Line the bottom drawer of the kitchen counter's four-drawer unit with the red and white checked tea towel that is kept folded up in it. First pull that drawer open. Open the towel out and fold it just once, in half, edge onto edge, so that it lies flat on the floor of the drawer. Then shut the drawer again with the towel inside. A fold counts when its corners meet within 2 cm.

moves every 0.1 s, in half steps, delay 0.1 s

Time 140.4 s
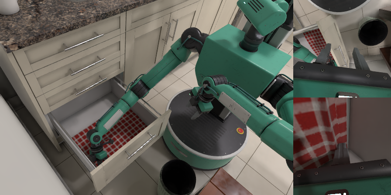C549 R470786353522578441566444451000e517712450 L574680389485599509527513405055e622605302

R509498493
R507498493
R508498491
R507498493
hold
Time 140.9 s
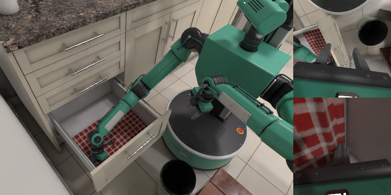C549 R472786351522578441566444451000e518712449 L574680389485598509527513405055e622605302

hold
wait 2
R502496500
R502488502
R501478506
R502470511
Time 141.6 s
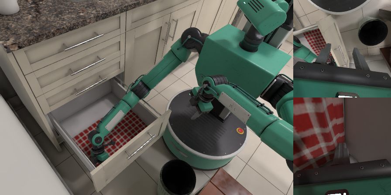C549 R473785350522578441566444451000e518712450 L574680389485599509527513405055e622606302

R508466515
R525472532506498491500
R542484551513496482500
R555492564518494477500
R560496568520494475500
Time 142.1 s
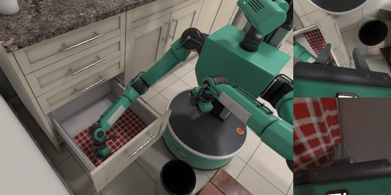C549 R477779357527579445563442449000e517714460 L574680389485598509527513405055e622606302

R562498569522494475500
R564498569522494475500
R564498569522494475500
R562498569520494475500e500500536
R551504559518494479500e499500528
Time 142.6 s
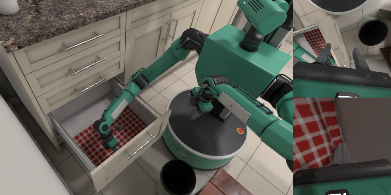C549 R493778376546580462553441440000e518716472 L574680389485599509527513405055e622606302

R541510549515494482500
R523518530510496489500
R508524513
R501522504500500498500
R500516502
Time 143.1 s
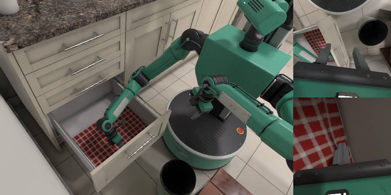C549 R501782386557577473548441435000e519717477 L574680389485599509527513405055e622606302

R500508502
hold
hold
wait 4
R500500500
hold
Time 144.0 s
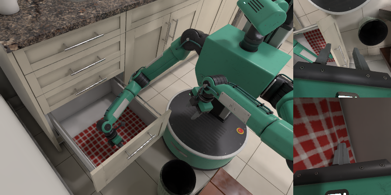C549 R501785386558577472548441435000e519717476 L574680389485599509527513405055e622606302

hold
R500500500
hold
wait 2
R500500498
hold
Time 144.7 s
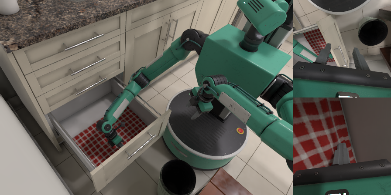C549 R501785386558577472548441435000e520717476 L574680389485599509527513405055e622606302

R502500500
hold
R500500500
hold
hold
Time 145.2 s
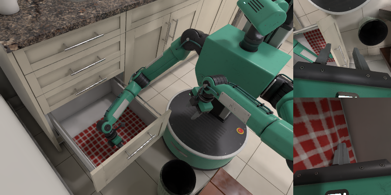C549 R501786386558577472548441435000e520717475 L574680389485599509527513405055e622606302

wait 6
R505498497
R507498493
R509498491
R510498489
R510498489
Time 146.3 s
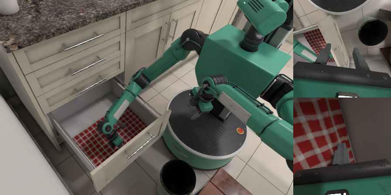C549 R502786385558577473548441435000e520718475 L574680389485599509527513405055e622606302

R509498491
R509498491
R509500491
hold
R502498498
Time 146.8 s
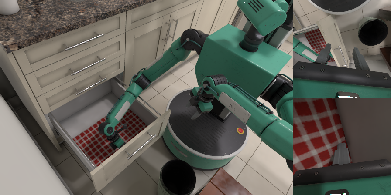C549 R505786382558577472548441435000e521718473 L574680389485599509527513405055e622606302

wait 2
R502496500 L502496500
R502486500e500488498 L502486500e500490498
R500472500e500472498 L502472500e500476498
R498458500e499460496 L502460500e500462498
R500450500e498456500 L502452500e502456498
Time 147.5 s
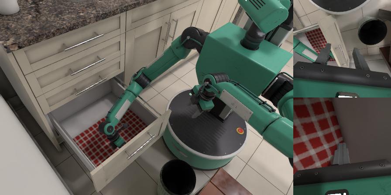C549 R505782382558577472548441435000e521716474 L574676389485599509527513405055e622603302

R500444500e498456502 L500444500e504454499
R502452500e500458500 L500452500e502460498
R502454500e500458498 L502456500e500460498
R502456500e501458496 L502456500e500460498
R500454500e500456498 L502454500e500458498
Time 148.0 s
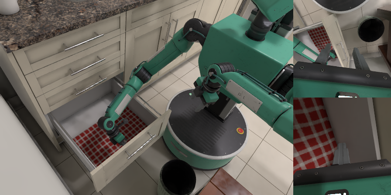C549 R505769382558577473548441435000e521705474 L574663389485599509527513405055e623591302

R500456500e501456496 L502456500e500460498
R500456500e501456496 L502458500e500460498
R500454500e501456496 L502456500e500458498
R502454500e500456498 L502456500e500458500
R502456500e500456498 L502456500e500458500
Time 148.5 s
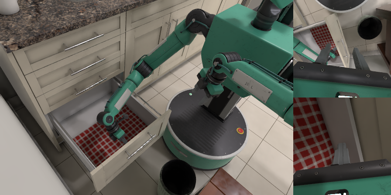C549 R505758382558577472548441435000e521693474 L574652389485599509527513405055e623580302

R500458500e501458496 L502458500e500460498
R500460500e501458494 L502460500e498462498
R502468500e501460492 L502470500e496468497
R502482500e501474494 L502484500e496482497
hold
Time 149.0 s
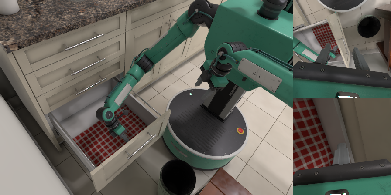C549 R505749382558577472548441435000e521682474 L574642389485599509527513405055e622569302

hold
hold
hold
R500498502
R492502511505504505500
R484506522511510508500
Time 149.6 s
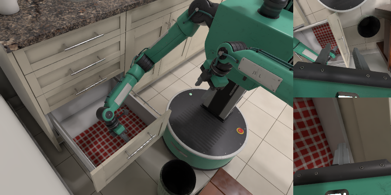C549 R505749382558577472548441435000e521681473 L574642389485599509527513405055e622568302

R476512535516516513500
R471516542520520515500
R468518547521520518500
R468516547521520518500
R466516547523522518500
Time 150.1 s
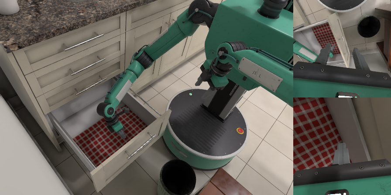C549 R498753391544587477544457421000e520680481 L574642389485599509527513405055e622568302

R466516545523522518500
R466516547523520518500 L502498500
R468516549521520518500
R468516547521522518500
R468514549523522518500
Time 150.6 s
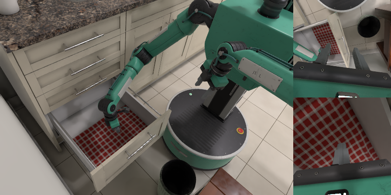C549 R489757404526596489532481407000e519678487 L574642389485599509527513405055e622568302

R468514547523520518500
R468514547523520518500
R468514549523522518500
R467514551521522518500
R469514552521520518500
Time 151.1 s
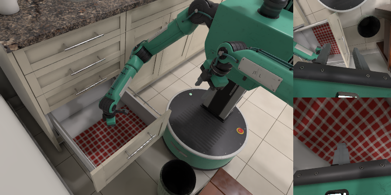C549 R480762416510599506514505401000e518677490 L574642389485599509527513405055e622568302

R470514550523520518500
R468512549523522518500
R470510548522520516500
R477508539518516513500
R484504526513512510500
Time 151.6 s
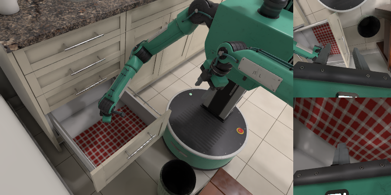C549 R471766430498597525493525403000e518677489 L574642389485599509527513405055e622568302

R492500513507506507500
hold
hold
hold
hold
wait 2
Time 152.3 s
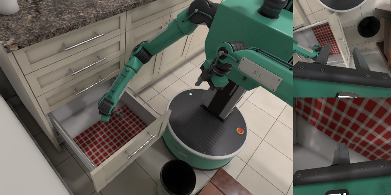C549 R469767433494595531487530406000e518677488 L574642389485599509527513405055e622568302

R502498498
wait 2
R500496500
R498498500
R486506498502498502500
R474516496504494503500
R459526493507490505500
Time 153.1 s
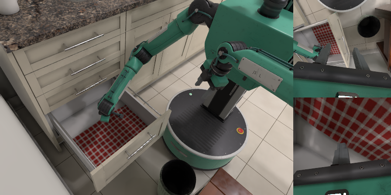C549 R468768433494595532487531406000e518677487 L574642389485599509527513405055e622568302

R448536494509488508500
R446540493509488509500
R448540496507488509500
R464534500505492509500
R481530507505496507500
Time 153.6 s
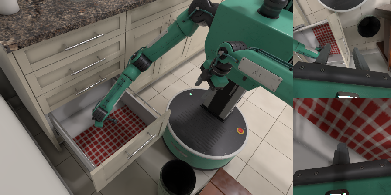C549 R455778431485592537494536407000e516677469 L574642389485599509527513405055e622568302

R492528511505498505500
R500524514504500503500
R509514518504500501500
R519506523504500499500
R525500522502500498500
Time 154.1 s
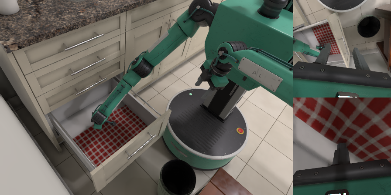C549 R453785434482590541494540409000e518677460 L574642389485599509527513405055e622568302

R524496524503502496500
R526496525503502496500e499504534
R526498525503502496500
R526498527
R524496524503500496500
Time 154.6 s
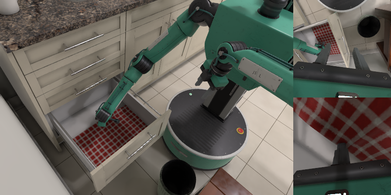C549 R459785440484589543495543410000e518679470 L574642389485599509527513405055e622568302

R524498524505500497500
R527498523505502497500
R526498525
R526496525503502496500
R526498525
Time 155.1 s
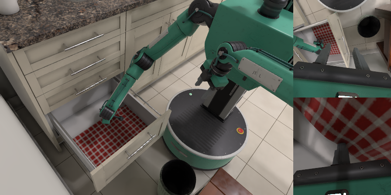C549 R466785446487588546495545411000e520680479 L574642389485599509527513405055e622568302

R523498522505500497500
R521498520
R514496512
hold
R504498503
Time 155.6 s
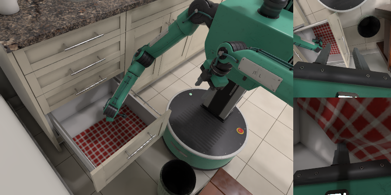C549 R471785452489587548496548412000e521681485 L574642389485599509527513405055e622568302

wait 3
R500498500
hold
R500500500
hold
hold
R500500500
